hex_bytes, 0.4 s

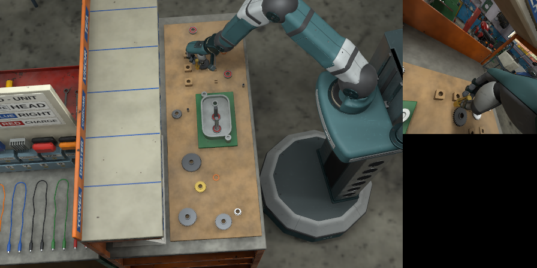R -91 1698 983, 0 100 1, -88 -1 48, 7, tips 16 35 125, 24 56 125, 7 57 125. Camera 1827, -4 93 37, 100 4 0

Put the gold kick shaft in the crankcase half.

A9746479D7F78046A6FFF800800800800800800800800800
